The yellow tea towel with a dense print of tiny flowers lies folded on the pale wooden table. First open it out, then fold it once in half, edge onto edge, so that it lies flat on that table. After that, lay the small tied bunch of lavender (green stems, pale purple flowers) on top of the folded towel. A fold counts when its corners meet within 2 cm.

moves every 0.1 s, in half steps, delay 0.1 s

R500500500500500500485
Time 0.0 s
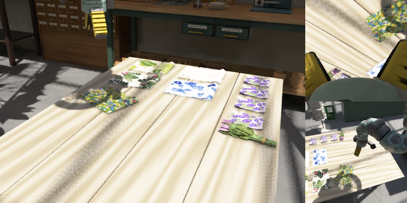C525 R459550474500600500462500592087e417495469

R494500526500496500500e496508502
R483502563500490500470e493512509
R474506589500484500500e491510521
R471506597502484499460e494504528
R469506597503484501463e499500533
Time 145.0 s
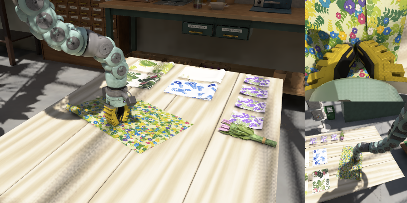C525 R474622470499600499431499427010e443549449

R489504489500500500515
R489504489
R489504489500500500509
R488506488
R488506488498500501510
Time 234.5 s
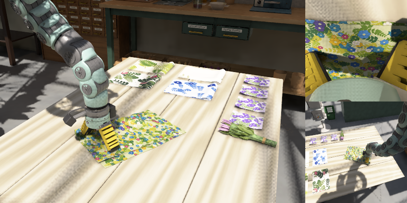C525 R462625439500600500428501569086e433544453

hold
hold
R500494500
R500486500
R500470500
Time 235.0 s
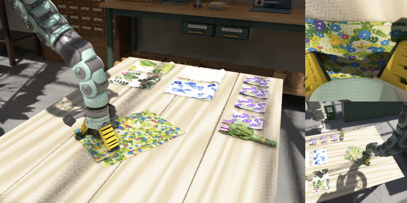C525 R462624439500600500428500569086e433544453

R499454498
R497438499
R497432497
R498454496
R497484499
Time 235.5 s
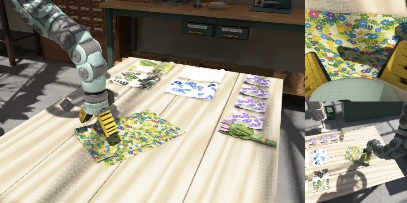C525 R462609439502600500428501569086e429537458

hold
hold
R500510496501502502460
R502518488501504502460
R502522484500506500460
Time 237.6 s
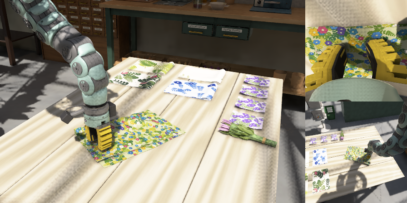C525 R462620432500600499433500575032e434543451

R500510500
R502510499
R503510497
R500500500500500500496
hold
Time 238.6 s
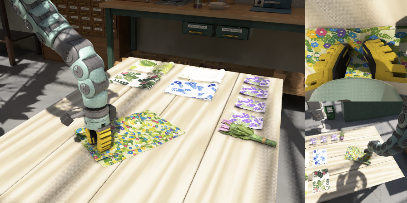C525 R462621433499600500434500575022e434544451

hold
R502500499
hold
R505500496499500498497
R506500493
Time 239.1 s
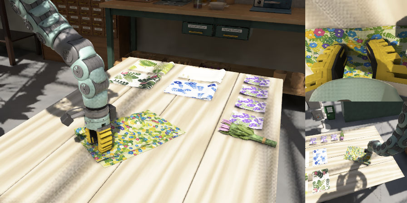C525 R463621432500600500433500575033e434544450

R509500490
R511500489
R512500488
R512500488
R511500489
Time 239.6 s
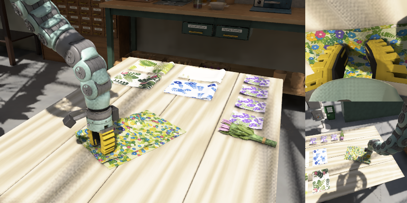C525 R466621429500600499434501575029e436544448

R510500492
R507500495
R505500496
hold
hold
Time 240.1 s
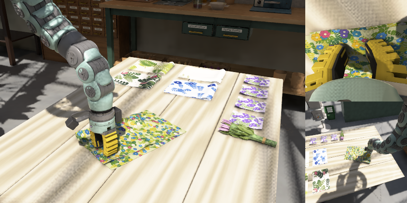C525 R467621428500600499434501575029e438545446

R500494500
R501486497500502500515
R504482488497510497500
R508484477494516496500
R512490467496512495500
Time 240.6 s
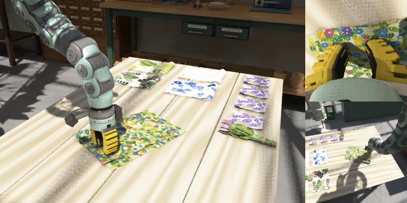C525 R468618425502600497438503579035e437543447

R514496466497506499500
R513500464
R514502471500500500500
R510500476
hold
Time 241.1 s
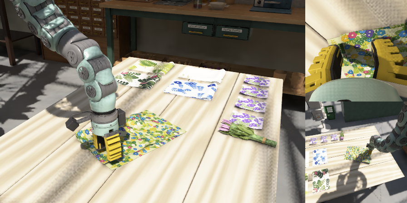C525 R471618417502600496440504580046e440544441

hold
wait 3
R499502498
R500506496
R500506494
R500506494
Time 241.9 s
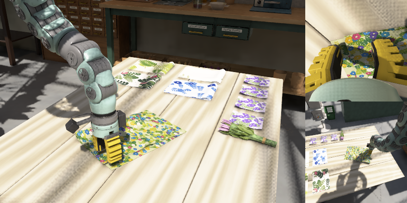C525 R471618416502600496440504580046e440545440

R498508496
R500510500
R501512502
R500512500
R499510498499500498500
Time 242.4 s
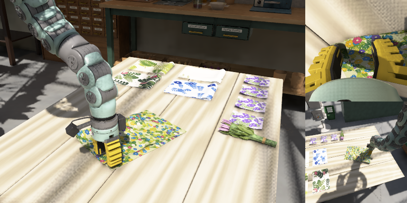C525 R471621416502600497440504580046e441546439

R500500500500500500500
hold
hold
R499500498
hold
hold
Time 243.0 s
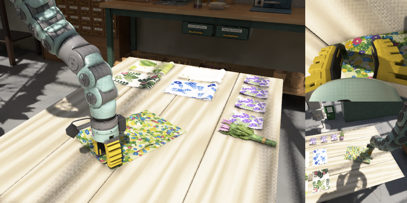C525 R471621416502600497440504580046e441546439

R499500498499500498500
R500500500499500498492
R497500503
R496500506500500500485
R494502507
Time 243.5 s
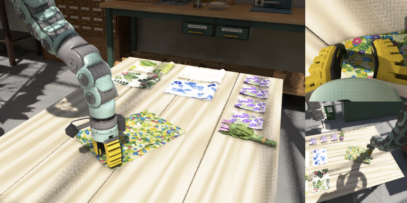C525 R470621417503600497440504580038e440546439

R494502507500500500483
R494500507
R494500507500500500490
R494500507
R494500507
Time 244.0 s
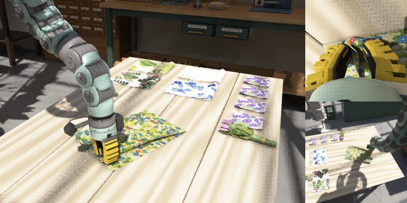C525 R469621418503600497440504580018e439545441

hold
hold
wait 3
R499500503500500500491
R497500503500500500491
R495500504500500500491
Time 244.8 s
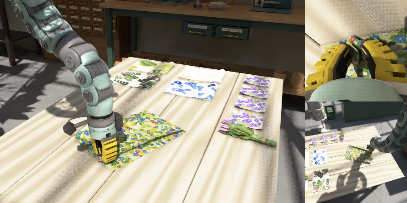C525 R468621419503600497440504580018e438545442

R497500503
hold
R500500500500500500493
R500500500500500500495
R500500500
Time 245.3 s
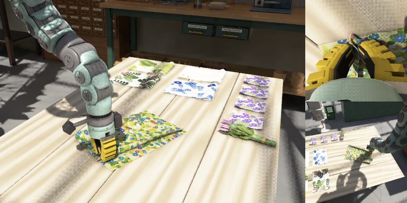C525 R468621420503600497440504580007e438545442

hold
hold
hold
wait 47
R500498500
hold
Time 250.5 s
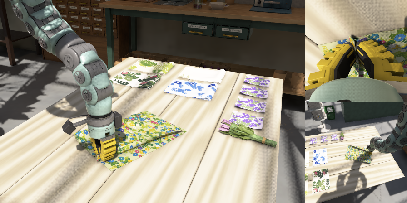C525 R468621420503600497440504580004e438545442

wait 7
R500500500500500500503
hold
hold
hold
R500500500500500500495
hold
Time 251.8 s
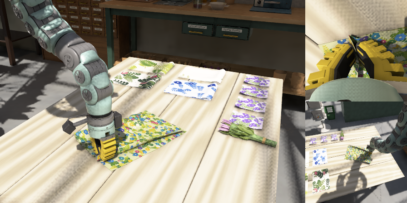C525 R468620420503600497440504580005e438545442

hold
hold
hold
hold
hold
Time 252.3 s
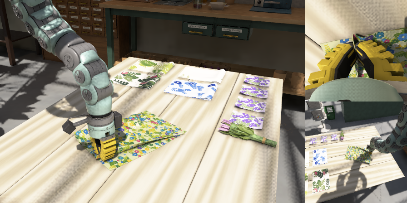C525 R468620420503600497440504580001e438545442

hold
hold
hold
hold
hold
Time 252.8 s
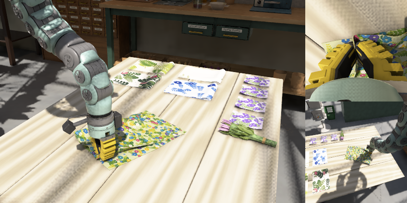C525 R468620420503600496440505580000e438545442

hold
hold
hold
hold
hold
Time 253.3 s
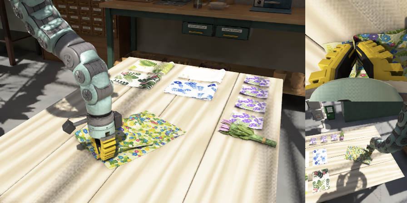C525 R468620420503600496440505580000e438545442

hold
hold
R499490498
R501480497
R505474496503500503500
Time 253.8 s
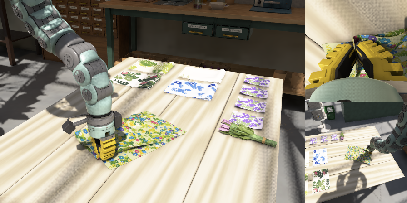C525 R468619420503600497440504580000e437545443

R510474492507500506500
R511478489514498512500
R511482489520496518500
R512484488524496522500
R509484490524496521500
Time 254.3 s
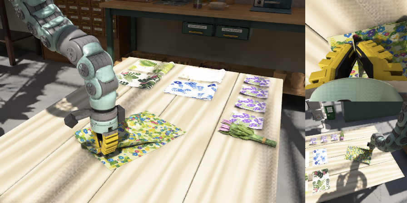C525 R470613418493599508439490579000e444543435

R505488491516496513500
R500496496507498506500
hold
R500500500
hold
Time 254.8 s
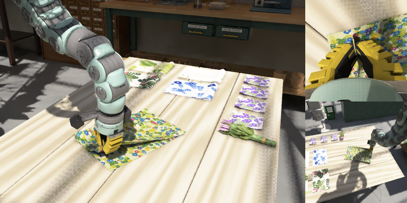C525 R471611416485597517439478576000e448543431

hold
hold
hold
hold
hold
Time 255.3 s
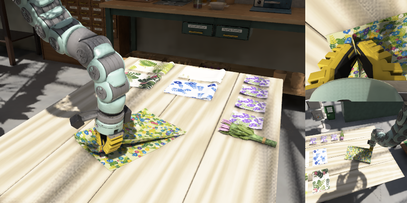C525 R471611416485598517439478576000e448543431

hold
hold
hold
hold
hold
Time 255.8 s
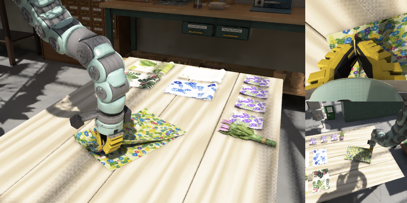C525 R471611416485597517439478576000e448543431

hold
hold
hold
hold
hold
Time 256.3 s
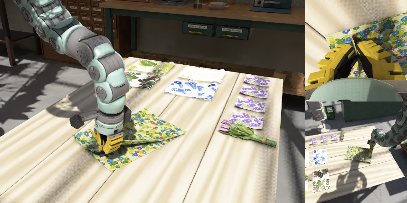C525 R471611416485597517439478576000e448543431

hold
hold
hold
hold
hold
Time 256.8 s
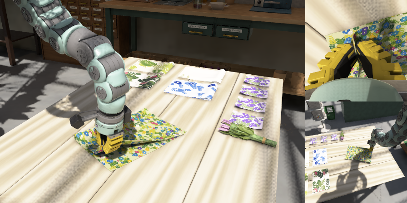C525 R471611416485597517439478576000e448543431

hold
hold
hold
hold
hold
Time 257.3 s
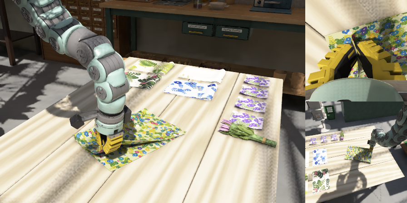C525 R471611416485597517439478576000e448543431

hold
hold
hold
hold
hold
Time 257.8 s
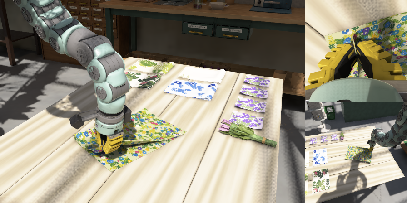C525 R471611416485597517439478576000e448543431

hold
hold
hold
hold
hold
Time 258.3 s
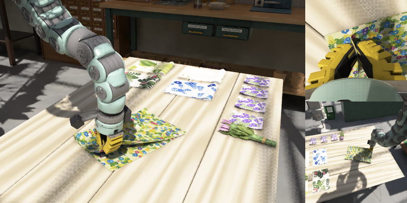C525 R471611416485597517439478576000e448543431

hold
hold
hold
hold
hold
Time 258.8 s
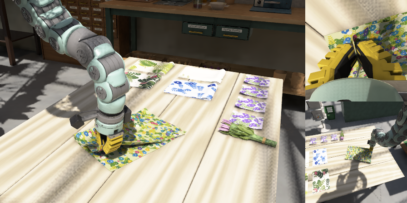C525 R471611416485597517439478576000e448543431

hold
hold
hold
R508504492507498506500
R516508487514494512500
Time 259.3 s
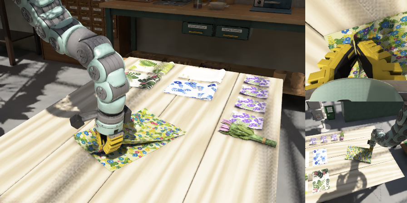C525 R471611416485597517439477576000e450543429

R520510481516494513500
R517510484515494511500
R514514488513492510500
R512516493511492506500
R507512495509496505500
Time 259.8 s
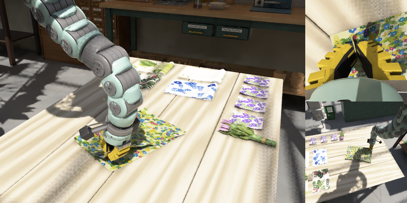C525 R475615413473592528438461569000e464539413

R500506494506500504500
Re516488481
R499500498
hold
hold
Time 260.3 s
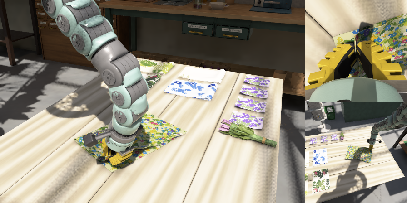C525 R475616412471590532439457567000e468537408

hold
hold
hold
hold
hold
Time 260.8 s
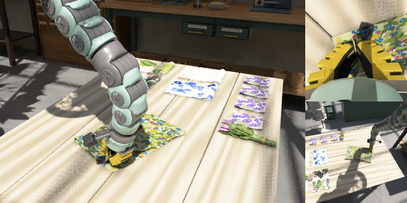C525 R475616412471591531439458567000e468537408

hold
hold
hold
hold
hold
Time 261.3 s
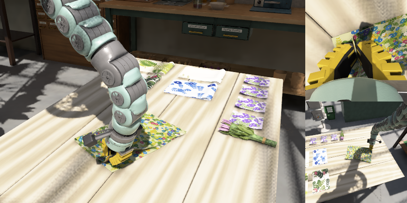C525 R475616412471591531439458567000e468537408

R498500501
hold
hold
hold
hold
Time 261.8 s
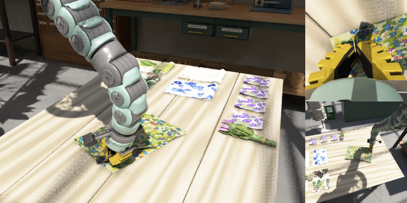C525 R475616412471591531439458567000e467537408

hold
hold
hold
hold
hold
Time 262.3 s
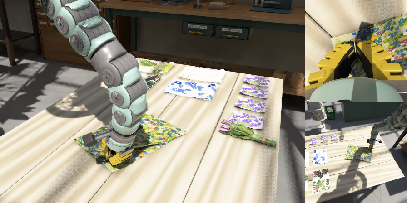C525 R475616412471591531439458567000e467537408

hold
hold
hold
hold
hold
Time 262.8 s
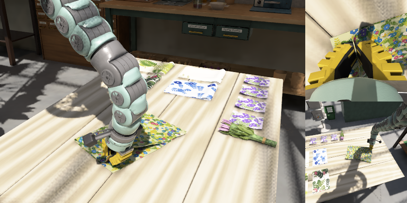C525 R475616412471591531439458567000e467537408

hold
hold
hold
hold
hold
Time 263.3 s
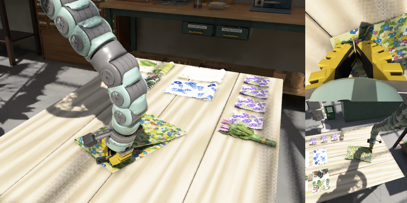C525 R475616412471591531439458567000e467537408

hold
hold
hold
hold
R497500497501500502500e508496494
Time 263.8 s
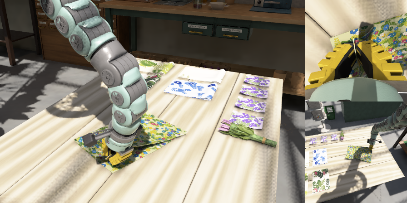C525 R475616412471591531439458567000e467537408

R502498490499500503540e515494494
R508496488e516492496
R508496494e508496499
R502496499e497502503
R500494500e488506507
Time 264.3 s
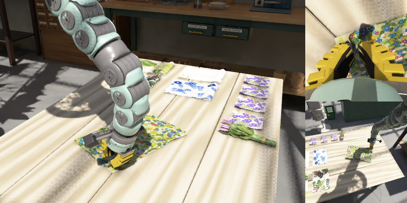C525 R476615410471590531439457567017e469536408

R502494499
R506492493
R509486490
R510480487
R512468486502500499500
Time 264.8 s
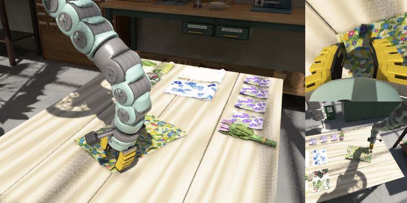C525 R478612409471591531439458567041e467536408

R514456486
R512444486
R509438490
R504454494
hold
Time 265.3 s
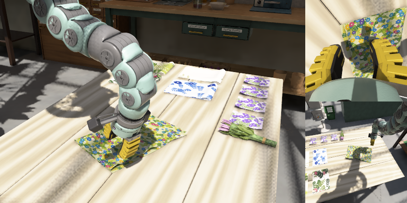C525 R481599406472591531439458567041e463536410

hold
hold
R514494514493512499494e490502508
R528490525485526495490e484506524
R533488534482532492500e486506538
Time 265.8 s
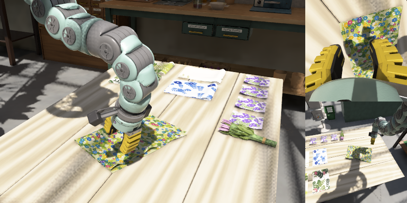C525 R483598407474592530442460571041e462536411

R535488531484534492486
R536488530484534492500
R532492530482534494494
R533490532482532492500
R535488531482532492494
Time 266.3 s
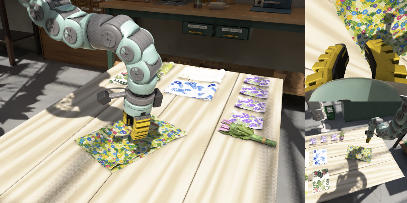C525 R492595416489598519467479592024e460537422

R533490532482532494500
R534490529482532494493
R534488529482532492500
R534488529482532492496
R533490532486534493500
